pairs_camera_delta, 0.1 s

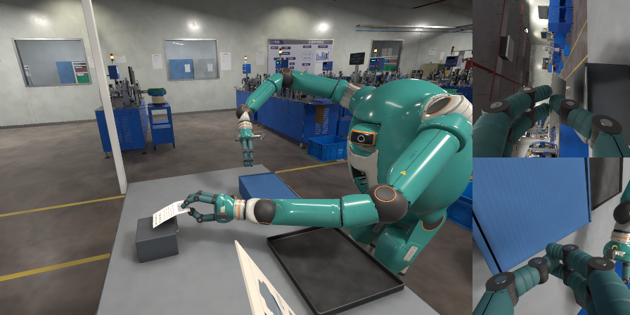R 48 22 999, 6 93 -35, 2 -35 -93, 0, tips 0 0 143, 12 2 146, -12 2 146. L -147 148 745, -98 -3 17, 3 94 33, 0, tips 0 6 145, 12 -7 147, -12 -7 146. Base. Camera 1304, -3 -94 -33

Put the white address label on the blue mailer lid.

R: position x=+0 y=+0 z=+0 thumb thumb_x=+0 thumb_y=+3 thumb_z=-1 index index_x=+0 index_y=-6 index_z=-3 middle middle_x=+0 middle_y=-6 middle_z=-2 | L: position x=+11 y=-9 z=+4 thumb thumb_x=+0 thumb_y=-7 thumb_z=-3 index index_x=+0 index_y=+6 index_z=-3 middle middle_x=+0 middle_y=+5 middle_z=-2 | base forward=+0 left=+0 turn_left=+0.0
